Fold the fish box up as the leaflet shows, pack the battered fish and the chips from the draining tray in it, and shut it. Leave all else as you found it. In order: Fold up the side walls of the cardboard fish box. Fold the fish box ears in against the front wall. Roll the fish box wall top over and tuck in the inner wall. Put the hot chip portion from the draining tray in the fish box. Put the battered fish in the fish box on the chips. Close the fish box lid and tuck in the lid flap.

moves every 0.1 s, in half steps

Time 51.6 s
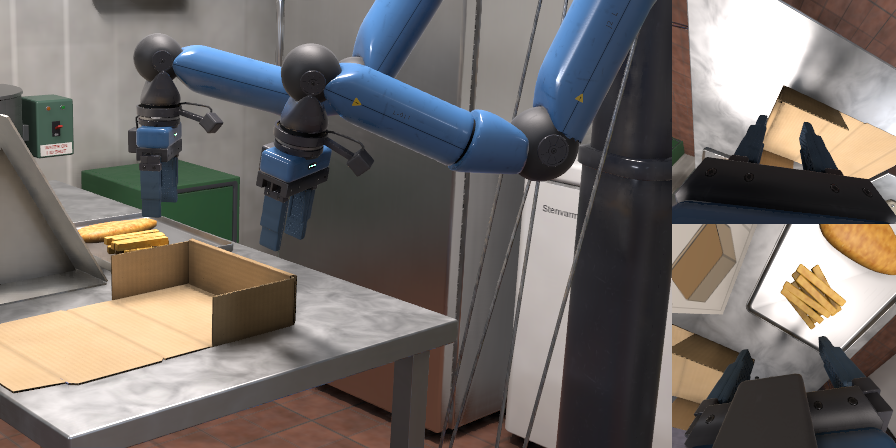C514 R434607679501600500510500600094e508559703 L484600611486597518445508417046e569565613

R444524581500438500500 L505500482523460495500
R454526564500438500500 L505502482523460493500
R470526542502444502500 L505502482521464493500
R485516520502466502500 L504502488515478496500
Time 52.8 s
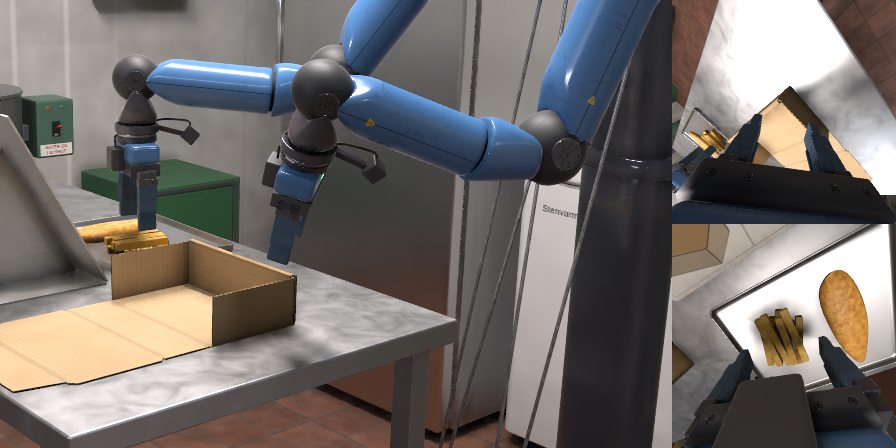C514 R422618695500600500456500590094e501556707 L485601606482592534479530407060e570565609

R501550496
R500538500
R500526500500500500495
R500516500
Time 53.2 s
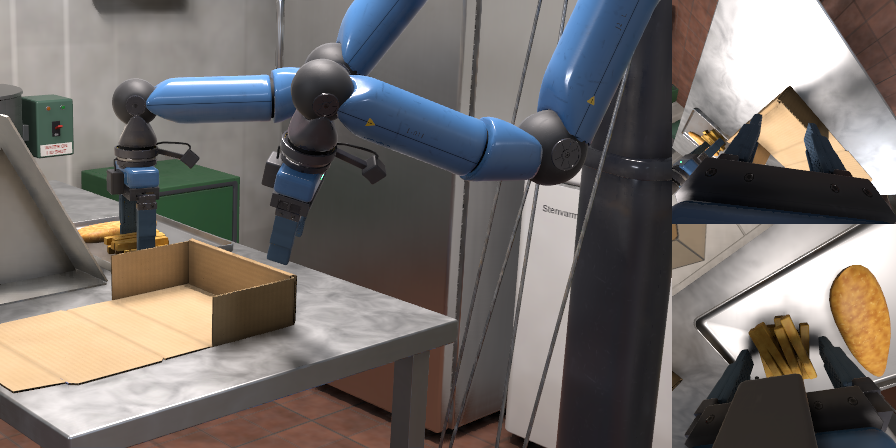C514 R422627695500600500458500591094e500555707 L485601606482592534479530407060e570565609

R500510500
hold
R502500500500500500495
hold
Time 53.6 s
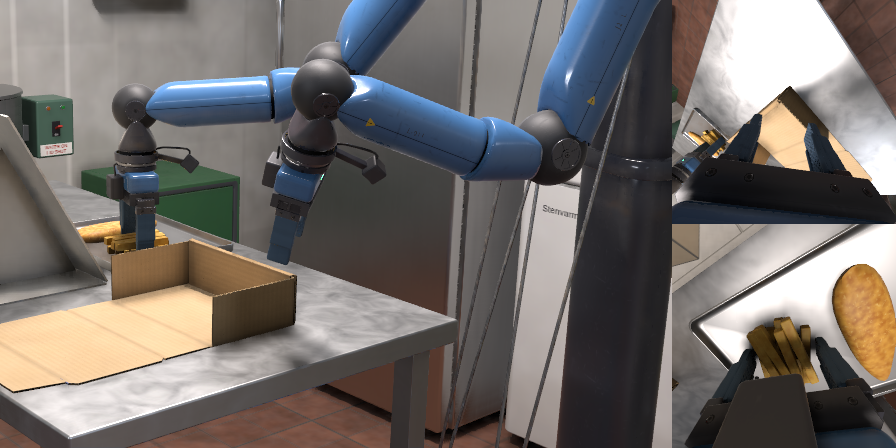C514 R422628695500600500458500591085e500554707 L485601606482592534479530407060e570565609

R500500500500500500495
hold
R500500500500500500495
hold
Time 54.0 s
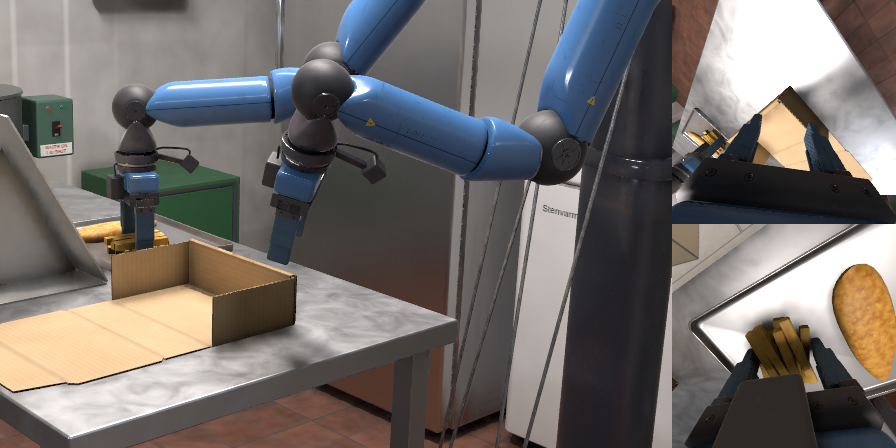C514 R422628695500600500458500591076e500554707 L485601606482592534479530407060e570565609

R500500500500500500495
hold
L500498498500496500500
R502496500500500500495 L501498492510482497500
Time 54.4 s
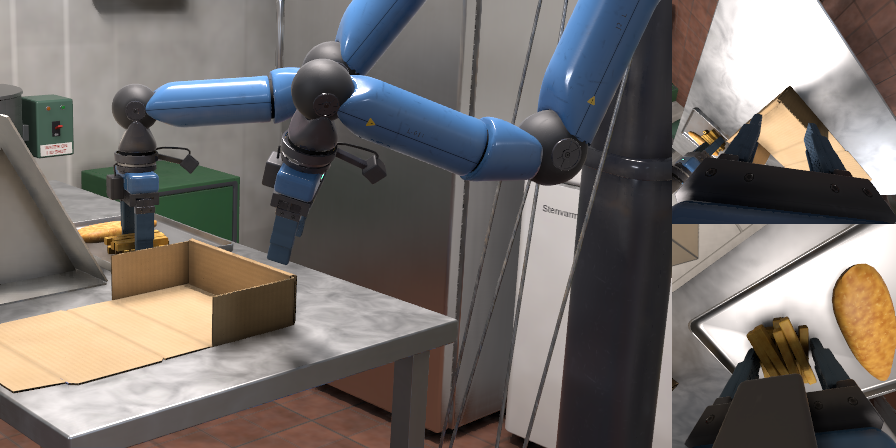C514 R422628695500600500458500591072e499554707 L485601606481592533480530407060e570565609

R502492498 L504498486521468495500
R500480498500500500495 L505498482525462492500
R503466496 L505500480526460490500
R508442487500498500505 L505500479526460490500
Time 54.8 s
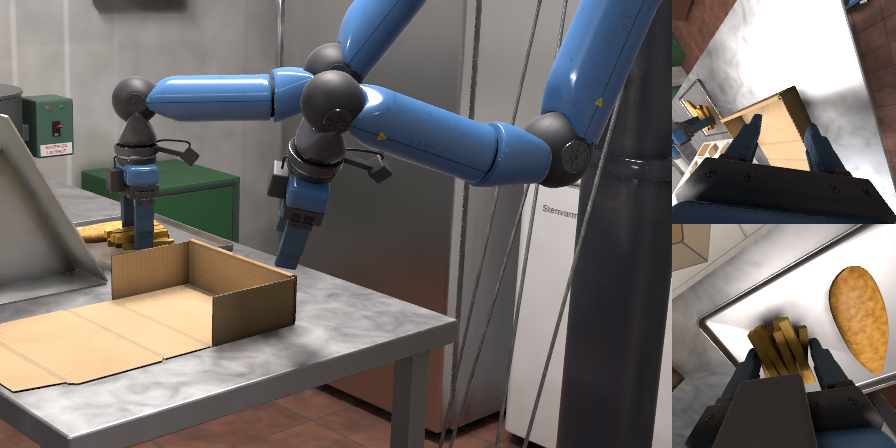C514 R422625694500600500458500591070e501555707 L486601603477588542503544410060e572566607

R514424472500490500500 L505500480528460490500
R521424450500470500500 L503498480528462490500
R530438434500450498500 L503500478528462490500
R535452422500440498500 L503500478528462488500
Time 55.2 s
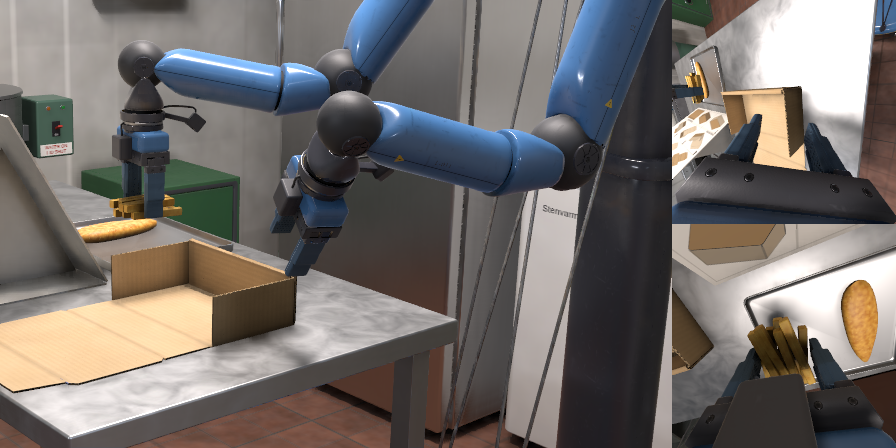C514 R427609684500600500439500579069e504557703 L487601598469579553536561429060e575566605

R538464419500438500500 L503500480530462488500
R538474417500438500500 L503498480530462488500
R540480415500440500500 L503498478530462486500
R541484413500440498500 L503500478532462486500
